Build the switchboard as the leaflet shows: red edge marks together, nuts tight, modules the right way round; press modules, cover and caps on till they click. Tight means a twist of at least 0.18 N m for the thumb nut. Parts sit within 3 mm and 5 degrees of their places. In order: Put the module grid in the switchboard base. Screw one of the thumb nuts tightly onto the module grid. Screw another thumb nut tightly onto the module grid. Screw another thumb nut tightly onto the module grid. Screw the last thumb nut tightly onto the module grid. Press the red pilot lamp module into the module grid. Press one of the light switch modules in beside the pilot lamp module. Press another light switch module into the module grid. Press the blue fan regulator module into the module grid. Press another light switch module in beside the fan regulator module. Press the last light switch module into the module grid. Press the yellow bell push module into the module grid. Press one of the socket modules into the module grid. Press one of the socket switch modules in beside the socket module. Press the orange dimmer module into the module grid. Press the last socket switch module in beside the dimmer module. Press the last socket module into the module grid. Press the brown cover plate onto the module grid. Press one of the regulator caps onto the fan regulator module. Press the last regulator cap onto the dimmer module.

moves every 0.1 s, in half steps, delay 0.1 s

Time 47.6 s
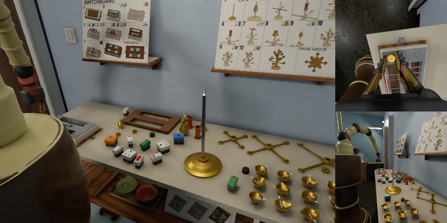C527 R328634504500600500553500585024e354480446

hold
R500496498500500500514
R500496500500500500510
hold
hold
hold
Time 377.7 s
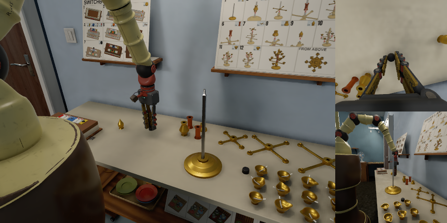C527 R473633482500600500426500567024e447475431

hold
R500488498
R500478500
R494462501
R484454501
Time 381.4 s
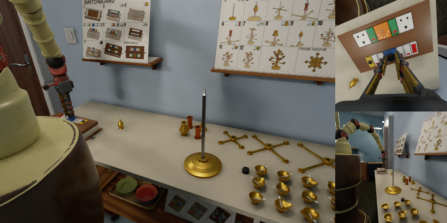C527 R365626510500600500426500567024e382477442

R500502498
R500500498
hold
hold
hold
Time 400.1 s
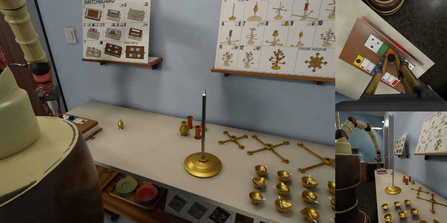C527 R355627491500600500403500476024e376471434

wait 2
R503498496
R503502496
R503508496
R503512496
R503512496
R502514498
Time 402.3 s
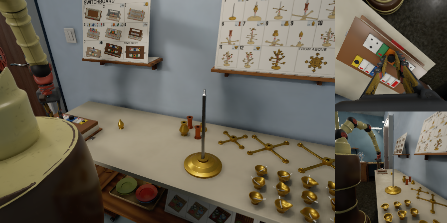C527 R355629491499600500403499476024e376473436

R503502496500500498512
hold
hold
hold
hold
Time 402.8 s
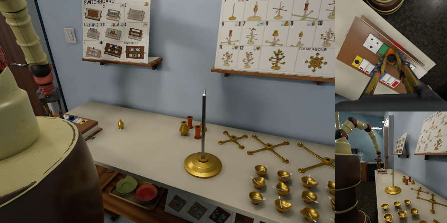C527 R356629491500600500403500476033e376473435

hold
R501496494
R501490494
R502476492
R502460488500500500540
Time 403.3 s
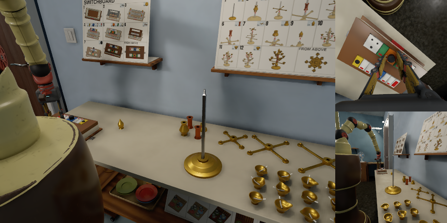C527 R356629490500600500403500476036e376472435

R506442481500500500540
R510434469500500500540
R514428460500500500540
R518426455500500500540
R518424451
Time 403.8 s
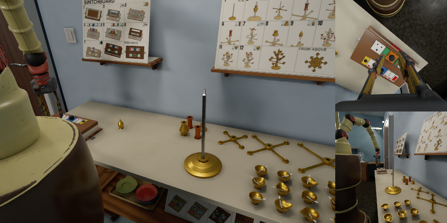C527 R358614484500600500403500476050e378460427

R518426451
R515434456
R514444462
R510458471
R506472481
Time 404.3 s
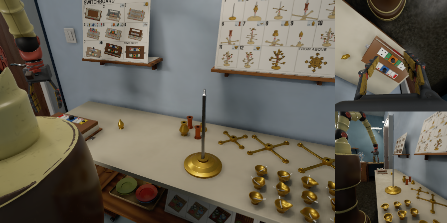C527 R362598473500600501403500476079e383445414

R502486490
hold
hold
hold
R503496496
hold
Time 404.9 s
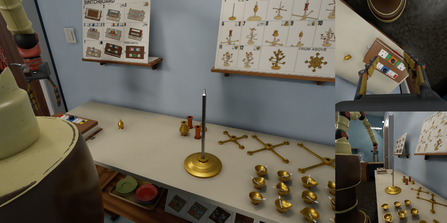C527 R362595472500600500403500476079e384442412

hold
hold
hold
hold
hold
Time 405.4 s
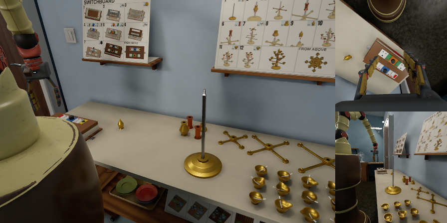C527 R362595472500600500403500476079e384442412

hold
hold
hold
hold
hold
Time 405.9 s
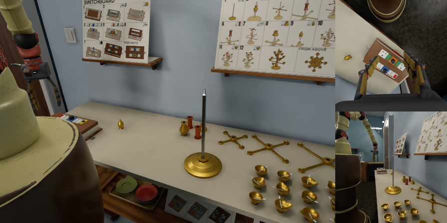C527 R362595472500600500403500476079e384442412

done
